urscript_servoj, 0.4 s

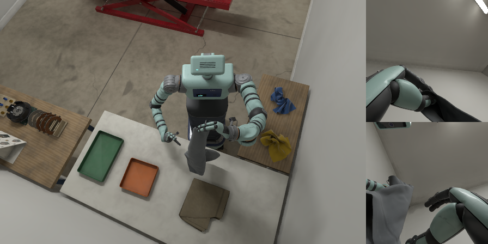R joints 7 35 -16 110 -144 -63 -134, 420 -190 303, 61 70 37, -24 -27 93, 64, tips 13 1 105, 17 77 106, 3 78 105. L joints 112 35 -31 50 -41 50 120, 502 -30 801, 4 -98 -18, -1 18 -98, 0, tips 13 -36 104, 18 -42 105, 3 -37 104. Torso joints 269. Base. Camera 770 -8 1580, -35 -11 -93, -5 99 -10
servoj([0.1140, 0.6057, -0.2705, 1.9120, -2.5204, -1.0953, -2.3362]) # right
rq_move(54) # right
set_thumb([0.013, 0.001, 0.105]) # right
set_index([0.017, 0.077, 0.106]) # right
set_middle([0.003, 0.078, 0.105]) # right
servoj([1.9565, 0.6101, -0.5447, 0.8650, -0.7191, 0.8708, 2.0907]) # left
rq_move(255) # left
set_thumb([0.013, -0.036, 0.104]) # left
set_index([0.018, -0.042, 0.105]) # left
set_middle([0.003, -0.037, 0.104]) # left
set_torso([0.269])
set_base([0.000, 0.000, 0.0000])

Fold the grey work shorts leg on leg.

servoj([0.1138, 0.5837, -0.2671, 1.9088, -2.5208, -1.1016, -2.3551]) # right
rq_move(53) # right
servoj([1.9633, 0.6301, -0.5813, 0.8948, -0.7423, 0.7867, 2.1455]) # left
set_thumb([0.018, -0.068, 0.084]) # left
set_index([0.015, -0.020, 0.092]) # left
set_middle([0.005, -0.027, 0.098]) # left
set_base([0.000, 0.000, 0.0002])
